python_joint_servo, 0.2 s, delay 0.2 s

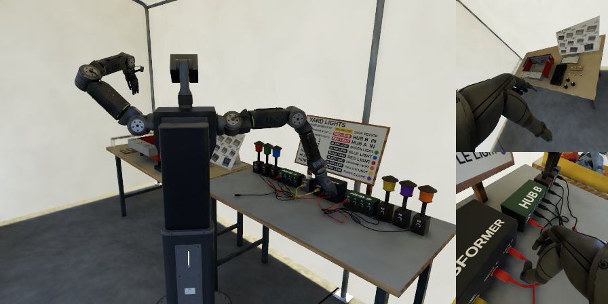R joints 145 79 130 75 -97 14 -16, 157 -748 885, 44 -13 -89, -77 -57 -29, 15, tips 14 20 91, 14 59 92, 6 37 62, -9 34 55, -18 33 50. L joints -9 130 34 98 116 -70 30, 480 303 1407, 0 0 -100, -100 0 0, 81, tips 13 10 103, 18 -89 104, 3 -90 105, -11 -90 102, -24 -88 86. Torso joints 838. Base. Camera -1325 -78 1570, 96 -8 -28, -8 -100 0
right.servo_j([2.536, 1.370, 2.273, 1.309, -1.695, 0.252, -0.281])
right.gripper.move(0.015)
right.move_thumb(0.014, 0.020, 0.091)
right.move_index(0.014, 0.059, 0.092)
right.move_middle(0.006, 0.037, 0.062)
right.move_ring(-0.009, 0.034, 0.055)
right.move_little(-0.018, 0.033, 0.050)
left.servo_j([-0.149, 2.274, 0.600, 1.713, 2.021, -1.215, 0.525])
left.gripper.move(0.081)
left.move_thumb(0.013, 0.010, 0.103)
left.move_index(0.018, -0.089, 0.104)
left.move_middle(0.003, -0.090, 0.105)
left.move_ring(-0.011, -0.090, 0.102)
left.move_little(-0.024, -0.088, 0.086)
torso.move(0.838)
base.move(0.000, 0.000, 0.000)

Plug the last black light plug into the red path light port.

right.servo_j([2.538, 1.342, 2.246, 1.338, -1.697, 0.234, -0.254])
left.servo_j([-0.148, 2.274, 0.600, 1.711, 2.022, -1.216, 0.524])
